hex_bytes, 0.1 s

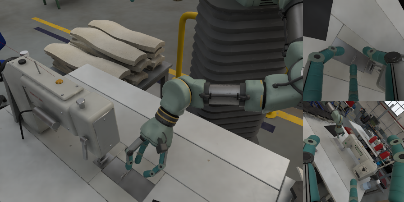R -33 204 966, -9 16 -98, -97 -22 5, 142, tips 0 -82 147, 71 41 147, -71 41 147. L -49 526 332, -49 78 -39, -71 -61 -34, 44, tips 0 30 147, 26 -15 147, -26 -15 147. Camera 623, -2 65 76, 100 2 0

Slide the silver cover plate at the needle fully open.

7FB8037FE8008008000008008008008008008008008008007E98028018187F67E3AF1800800800800800800800800800
